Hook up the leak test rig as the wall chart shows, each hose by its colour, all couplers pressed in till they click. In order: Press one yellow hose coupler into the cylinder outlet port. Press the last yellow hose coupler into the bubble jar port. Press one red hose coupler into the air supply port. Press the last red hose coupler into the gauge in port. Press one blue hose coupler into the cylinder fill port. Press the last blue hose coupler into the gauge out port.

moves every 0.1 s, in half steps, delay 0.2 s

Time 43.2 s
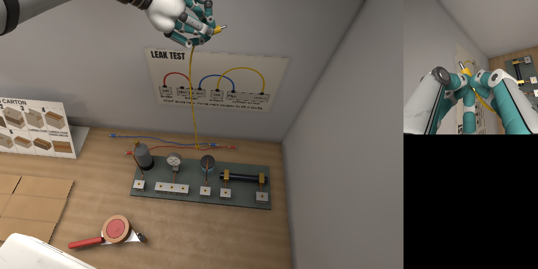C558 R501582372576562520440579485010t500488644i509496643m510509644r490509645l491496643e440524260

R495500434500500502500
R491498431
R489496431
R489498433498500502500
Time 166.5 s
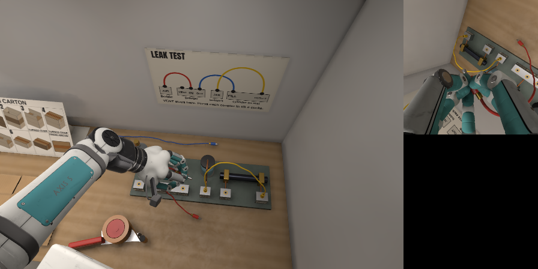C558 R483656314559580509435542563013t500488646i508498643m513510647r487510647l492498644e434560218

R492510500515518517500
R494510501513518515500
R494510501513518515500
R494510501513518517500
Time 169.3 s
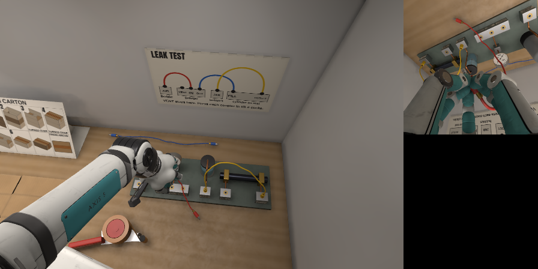C558 R473669318518597518493483598013t500488646i508498643m513510647r488510647l492498644e433560221

R511490494494520509500
R511490494494520509500
R513490494494520509500
R514490493494520509500
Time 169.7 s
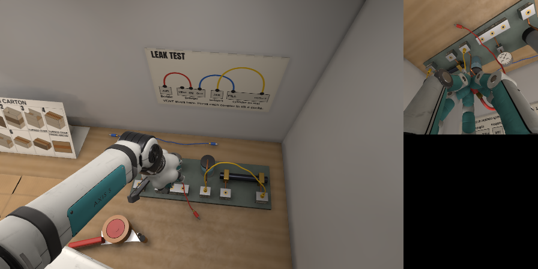C558 R475667317515598513508486599013t500488646i508498643m513510647r488510647l492498644e433560224

R514490493496518509500
R514492493496518509500
R516492493494520509500
R514492493494520509500
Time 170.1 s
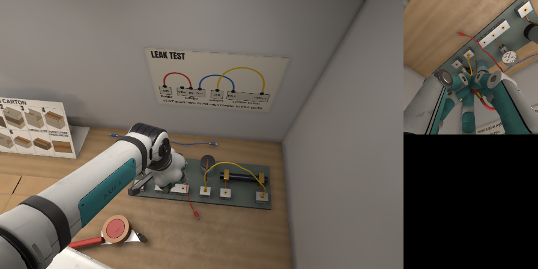C558 R477665315510599508521490597013t500488646i508498643m513510647r488510647l492498644e434560226

R514490493494520509500
R514490493495520507500
R516490493495520507500
R514490493497520506500
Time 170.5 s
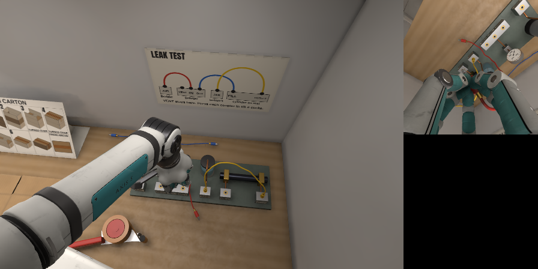C558 R479664314504600503536496593013t500488646i508498643m513510647r488510647l492498644e436560229

R514490491497520504500
R512490490498522502500
R512492490500522502500
R512490490500522502500
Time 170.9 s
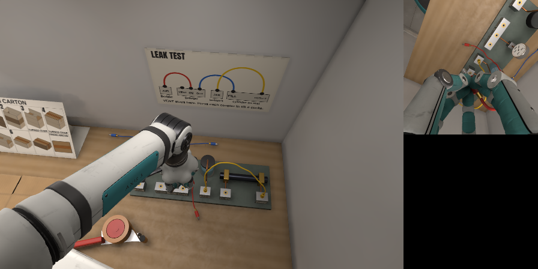C558 R482662313500600499550501587013t500488646i508498643m513510647r488510647l492498644e437560231

R514490491498522502500
R514490491498522502500
R514490491498522502500
R514488491498522502500
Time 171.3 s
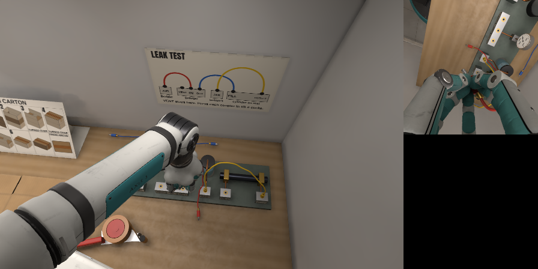C558 R485660311498600498564502577013t500488646i508498643m513510647r488510647l492498644e437560231

R514488491498522502500
R514490491500522502500i498500499r509494495
R516490491500520502500t500505498i497501499m491494495l504501498
R516488491498520502500t500506497i495501498m490493494r510492494l505501497
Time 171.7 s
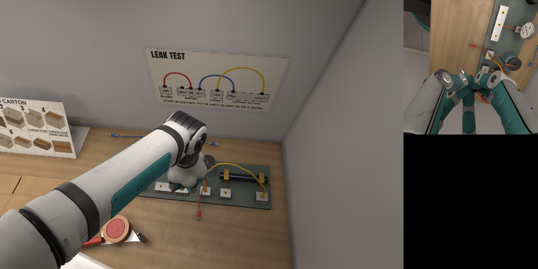C558 R487658309496600497576505565012t500488646i508498643m512510646r488510647l492498644e437560231

R514488493498522502500i494502497m489492493r511491493l506502496
R514490491498522502500t500507496
R514488491500522502500
R512488492500522502500m489492493
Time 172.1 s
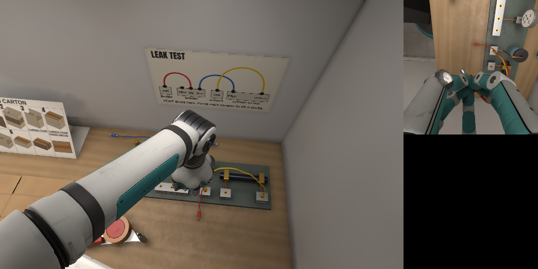C558 R491656307494600497586507551012t500489646i507498643m512509646r488509647l492498644e438560232

R512488490500522502500
R512490490500522502500
R512488490500522502500
R512488492500522502500
